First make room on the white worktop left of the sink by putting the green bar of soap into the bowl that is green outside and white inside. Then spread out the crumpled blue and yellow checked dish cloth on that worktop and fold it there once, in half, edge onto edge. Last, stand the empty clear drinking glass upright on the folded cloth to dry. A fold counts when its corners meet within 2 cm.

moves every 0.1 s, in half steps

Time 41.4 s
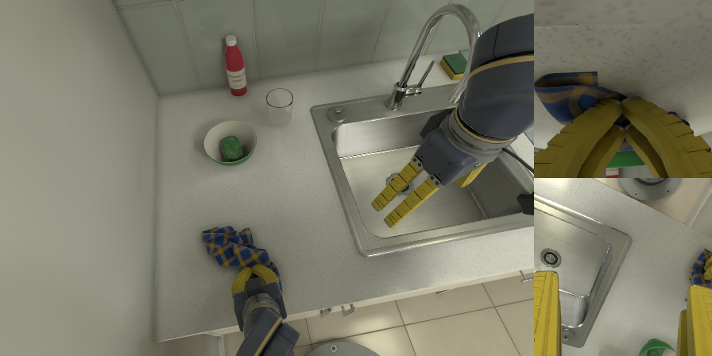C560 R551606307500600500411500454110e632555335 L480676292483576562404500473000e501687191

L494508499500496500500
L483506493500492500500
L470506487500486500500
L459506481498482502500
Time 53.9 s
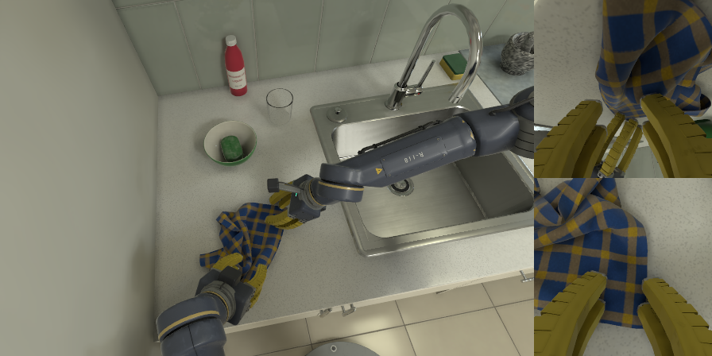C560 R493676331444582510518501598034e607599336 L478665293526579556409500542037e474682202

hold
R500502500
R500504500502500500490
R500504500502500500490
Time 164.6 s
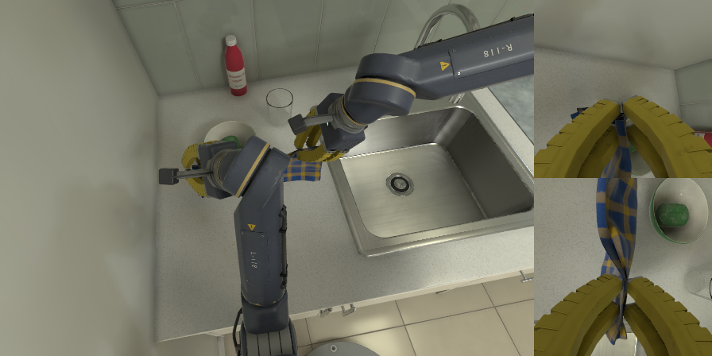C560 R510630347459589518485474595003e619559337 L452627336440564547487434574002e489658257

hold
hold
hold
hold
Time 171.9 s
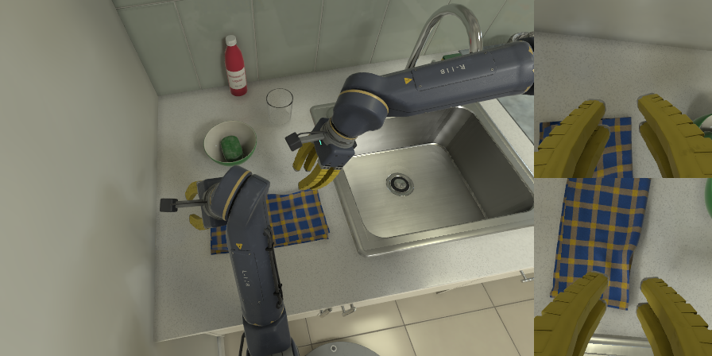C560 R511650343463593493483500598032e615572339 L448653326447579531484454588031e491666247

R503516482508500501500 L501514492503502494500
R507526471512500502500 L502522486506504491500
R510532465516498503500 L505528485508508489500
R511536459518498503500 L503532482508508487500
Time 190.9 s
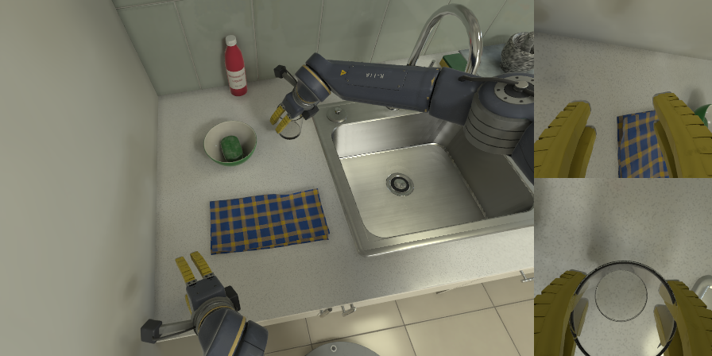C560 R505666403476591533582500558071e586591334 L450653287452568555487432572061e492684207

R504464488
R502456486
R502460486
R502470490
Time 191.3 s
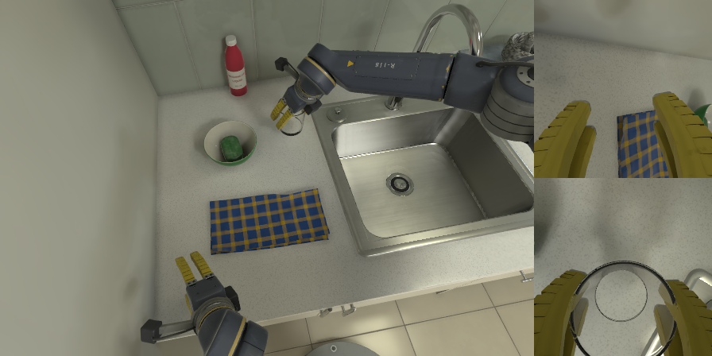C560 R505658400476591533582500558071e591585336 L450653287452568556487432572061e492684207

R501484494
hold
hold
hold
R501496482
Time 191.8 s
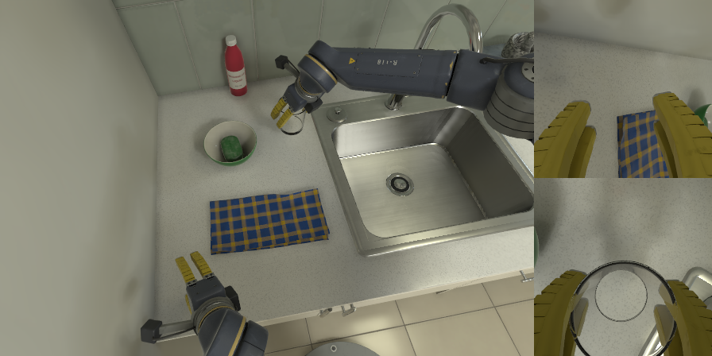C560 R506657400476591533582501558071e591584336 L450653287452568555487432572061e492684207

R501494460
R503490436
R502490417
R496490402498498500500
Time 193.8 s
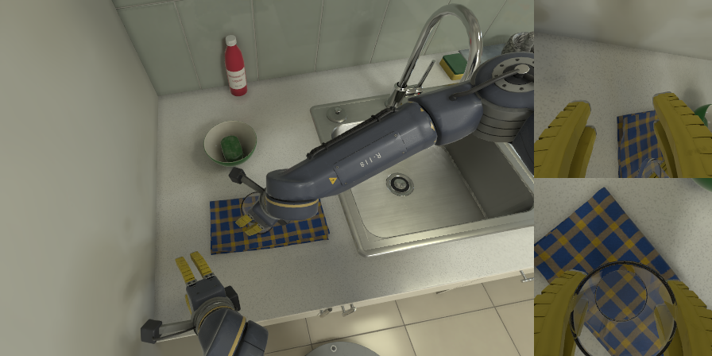C560 R482665327468591526563500577071e579582333 L450653287452568555487432572061e492684207

R500502500
hold
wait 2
R500502500
R500506500
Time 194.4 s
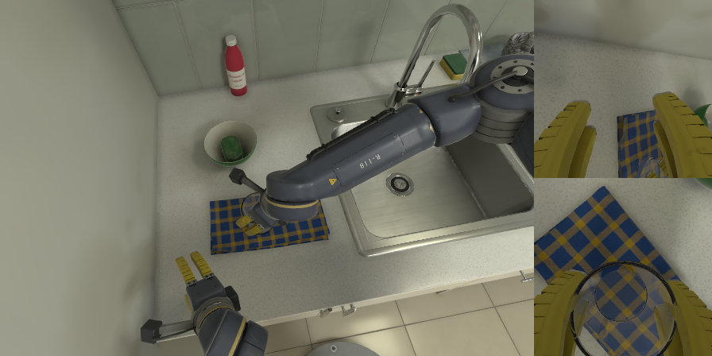C560 R482665327468591526563500577071e579582333 L450653287452568555487432572061e492684207

R500508500
R500508500
R500508500
R500508498
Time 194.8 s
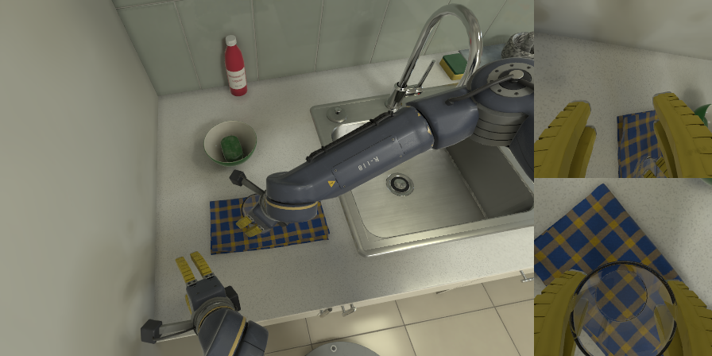C560 R482667327468591526563500577071e579584333 L450653286452568555487432572061e492684207

R500498500
hold
hold
hold
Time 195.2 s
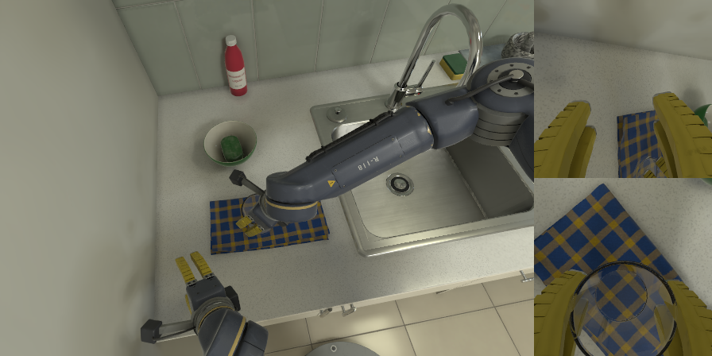C560 R482667327468591526563500577071e579583333 L450653287452568555487432572061e492684207

hold
hold
R500500500500500500533
hold
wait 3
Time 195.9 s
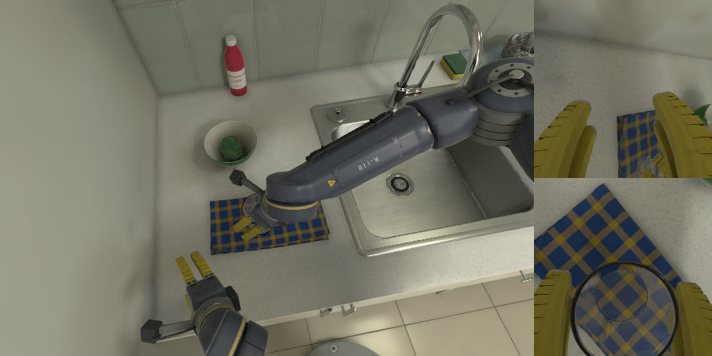C560 R482667327468591526563500577101e579583333 L450653287452568555487432572061e492684207

hold
hold
hold
R500494498
R500480498
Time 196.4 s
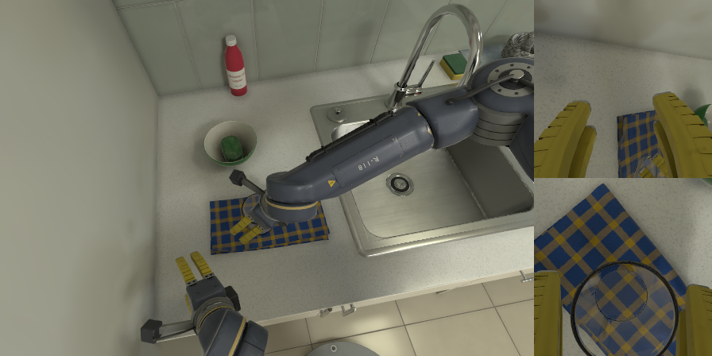C560 R482667327469591526563500577108e579583333 L450653287452568555487432572061e492684207

R502462500
R502446502
R502434502
R502430498
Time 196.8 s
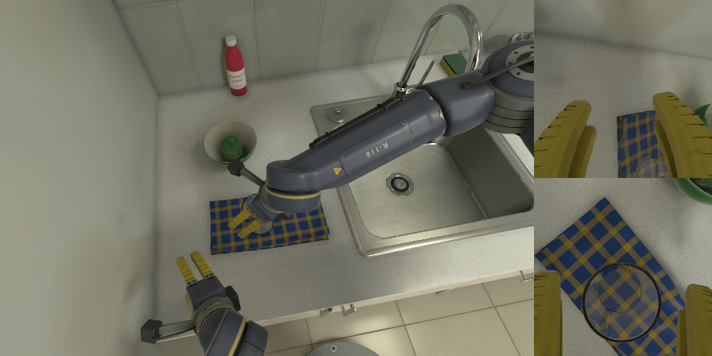C560 R483655327468591526563500577108e581576333 L450653287452568555487432572061e492684207

R512430498
R528436501500498500500
R551448500500496500500
R573460502498492500500
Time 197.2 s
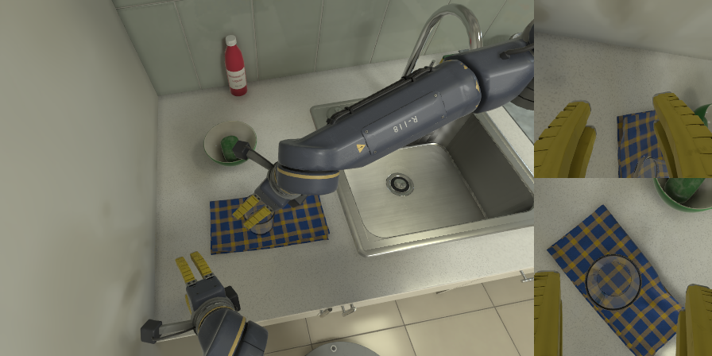C560 R489642327468591526562500578108e588566335 L450653287452568556487432572061e492684207

R589470501498490498500
R599476501498490498500e600470509
R604476499500492500500
R605476502500492500500
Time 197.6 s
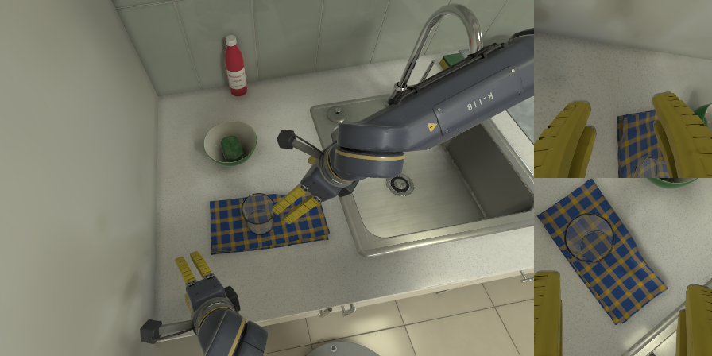C560 R509635327466591524557500582108e609560337 L450653286452568556487432572061e492684207

R605478502498490498500
R603478501498490498500
R601478501498490500500
R595480500498490500500e606484475
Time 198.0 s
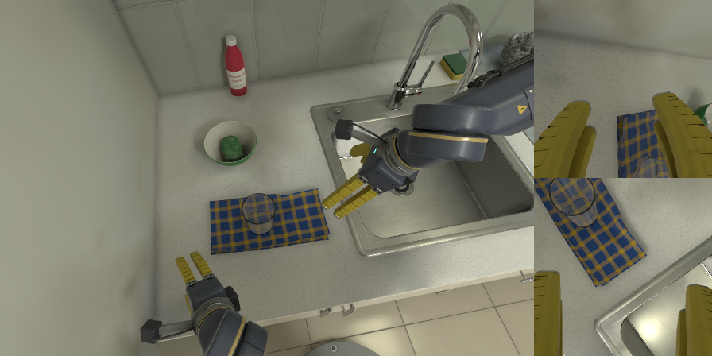C560 R532630328464591521551500586108e635558335 L450653286452568556487432572061e492684207

R581484500498492498500
R561488500
R538494500500498498500
hold
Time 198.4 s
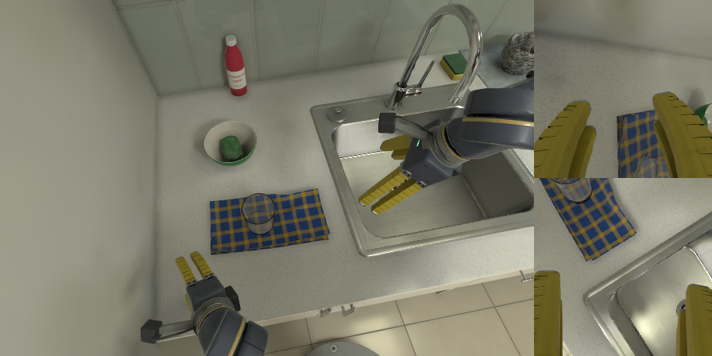C560 R545627328464591520547500588108e650556331 L450653287452568556487432572061e492684207

R502500500
R500500500498500500500
R500500500
hold
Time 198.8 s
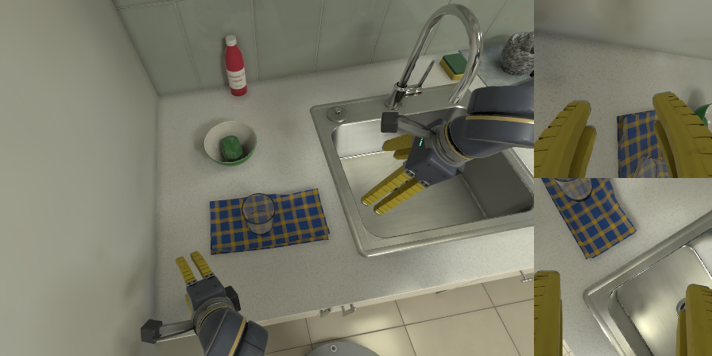C560 R546627328464591519547500588108e650556331 L450653287452568555487432572061e492684207

hold
hold
hold
hold
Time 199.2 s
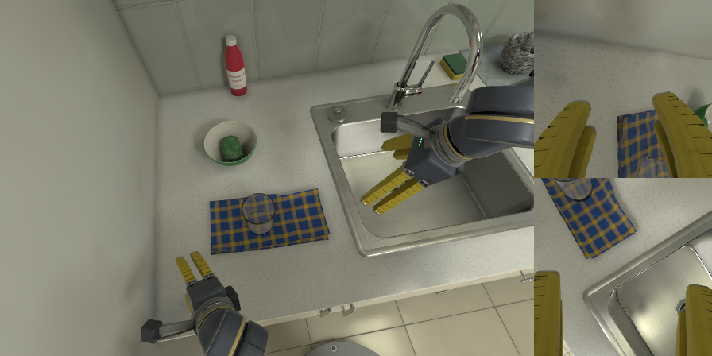C560 R546627328464591519547500588108e650556331 L450653287452568555487432572061e492684207

hold
hold
hold
hold
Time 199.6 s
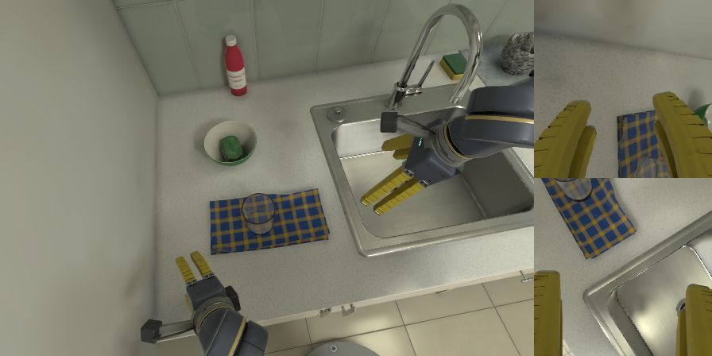C560 R546627328464591519547500588108e650556331 L450653287452568555487432572061e492684207

done
